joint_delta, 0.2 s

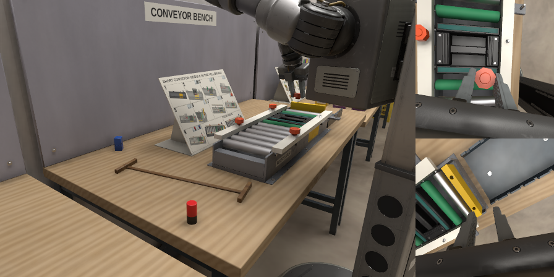R joints 126 51 -120 130 -76 16 -15, 410 -340 1047, 0 0 -100, 0 -100 0, 30. L joints 111 3 -102 132 -51 -7 -43, 321 -51 1017, 1 -39 -92, -99 -13 5, 30. Torso joints 751. Base. Camera -357 888 1214, 76 -56 -33, -60 -80 1

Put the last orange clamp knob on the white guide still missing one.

R500499500500500500501500 L451421499459512443433470 B500500500
